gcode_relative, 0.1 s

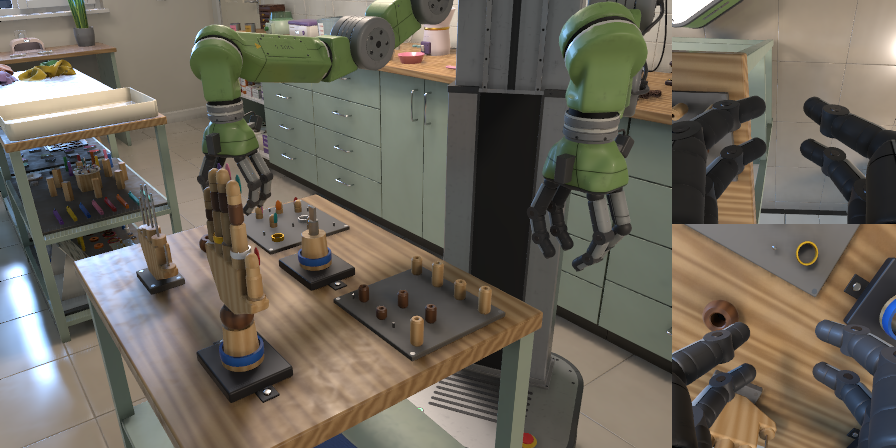R 450 -367 889, -1 1 -100, 1 100 1, 48, tips 18 -32 146, 18 31 146, -18 31 146, -18 -31 146. L 505 192 918, 0 -1 -100, 50 87 -1, 27, tips 19 22 147, 18 -22 147, -18 -22 147, -18 22 147. Base. Camera 1244 228 1269, -82 -41 -40, -43 90 -5

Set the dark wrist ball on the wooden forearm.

T1 G91 G1 X-0.3 Y-22.2 Z-10.4
T1 M100 (thumb) 0.0 -1.6 0.9
T1 M100 (index) 0.0 2.8 1.1
T1 M100 (middle) 0.0 2.8 1.1
T1 M100 (ring) 0.0 -2.8 1.1
T2 G91 G1 X0.0 Y0.0 Z0.0 A0.0 B0.0 C0.0 S27.5
